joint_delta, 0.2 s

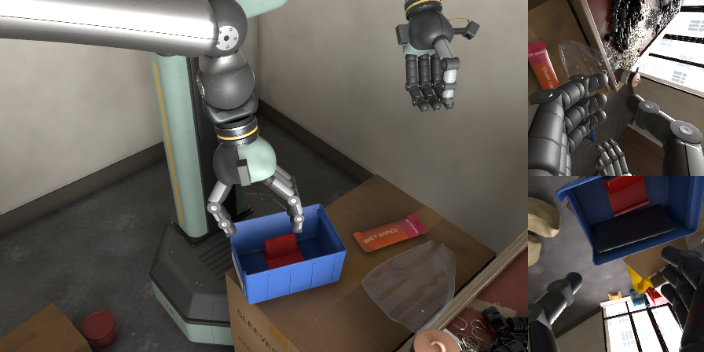R joints 107 58 -115 132 -71 -16 107, 456 -258 150, 28 0 -96, 56 82 16, 86, tips 0 -46 145, 23 54 146, 0 57 147, -23 58 147. L joints 99 52 -97 139 -53 -38 -43, 520 85 268, 67 -38 -64, 56 -31 77, 20, tips 0 20 145, 23 -18 147, 0 -18 146, -23 -17 146. Torso joints 706. Camera 859 -576 711, -57 47 -67, 64 77 -1

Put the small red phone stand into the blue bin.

R511584494549504376450501t500500500i500500500m500500500r500500500 L500500500499500500500499t500500500i500500500m500500500r500500500
